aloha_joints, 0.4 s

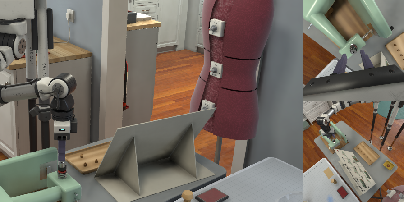R joints 37 75 -73 94 75 -108 -23, 779 69 197, 0 -2 -100, -97 25 0, 42. Torso joints 664. Base. Camera 2052 -250 901, -84 41 -37, 41 91 7
[0.640, 1.317, -1.281, 1.635, 1.317, -1.880, -0.396, 0.38, 0.664, 0.000, 0.000, 0.000]

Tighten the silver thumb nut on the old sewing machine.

[0.713, 1.501, -1.327, 1.724, 1.532, -1.835, -0.318, 0.53, 0.671, 0.000, 0.000, 0.000]
